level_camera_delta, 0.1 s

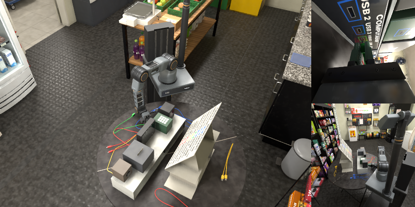R -19 1483 1214, 47 7 -88, 4 -100 -6, 12. Base. Camera 1535, 1 72 70, 100 -1 0

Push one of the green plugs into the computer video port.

R502500499500500500488 B500500500
